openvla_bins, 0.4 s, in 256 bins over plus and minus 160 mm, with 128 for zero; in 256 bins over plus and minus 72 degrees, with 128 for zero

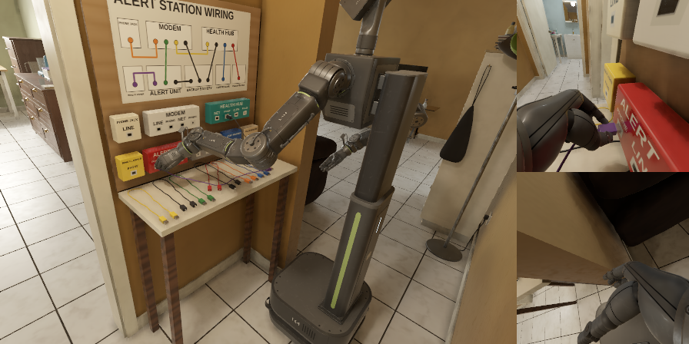R 367 -41 1431, -63 57 -52, -42 31 85, 81, tips 13 -10 103, 18 89 104, 3 89 105, -11 90 102, -24 88 86. L -388 -23 1062, -59 46 66, 57 -34 75, 4, tips 10 -28 104, 13 -50 106, 6 -38 53, -8 -36 47, -18 -35 43. Base. Camera 1386, 7 -90 -44

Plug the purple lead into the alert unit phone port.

128 128 128 128 128 128 255 128 128 128 128 128 128 128 128 128 128 128 128 128 128 128 124 125 132 129 123 123 0 129 128 128 128 128 128 128 128 128 128 128 128 128 128 128 128 128 128
